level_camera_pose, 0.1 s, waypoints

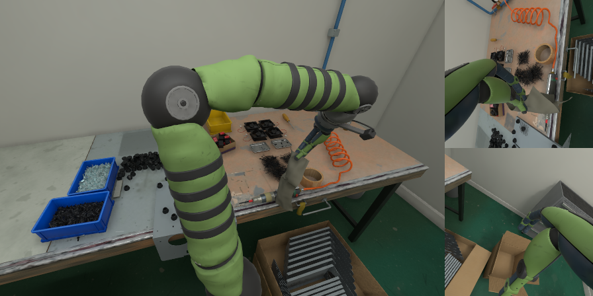R 557 340 111, 0 100 0, 96 0 27, 118, tips 15 -28 141, 23 110 144, 6 110 144. L 242 396 487, -45 89 -1, -46 -25 -85, 0, tips 15 -34 146, 24 -46 145, 6 -45 144. Camera 1414, 0 60 80, 100 0 0
R639585278500600500596500527118t500500500i500500500m500500500 L560599372455589499454475415000t500500500i500500500m500500500

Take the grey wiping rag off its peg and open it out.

L550594383469595496471486405000t501489499i498508496m500504498
